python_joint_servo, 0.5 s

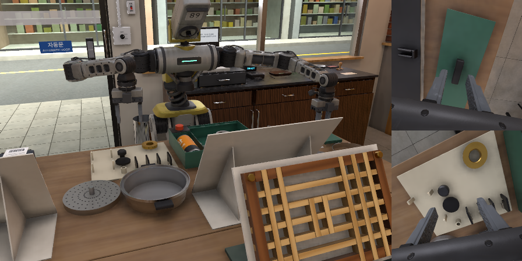R joints 82 75 -73 119 -87 99 -126, 365 -323 158, 0 0 -100, 18 98 0, 70. L joints 73 75 -81 72 88 -82 -8, 428 538 52, 0 0 -100, 8 100 0, 34. Torso joints 380. Base. Camera 1559 -443 564, -89 29 -36, 31 95 -1
right.servo_j([1.439, 1.310, -1.282, 2.074, -1.526, 1.729, -2.196])
right.gripper.move(0.070)
left.servo_j([1.278, 1.304, -1.414, 1.257, 1.538, -1.429, -0.132])
left.gripper.move(0.034)
torso.move(0.380)
base.move(0.000, 0.000, 0.000)

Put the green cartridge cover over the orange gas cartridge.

left.servo_j([1.250, 1.296, -1.420, 1.247, 1.541, -1.394, -0.135])
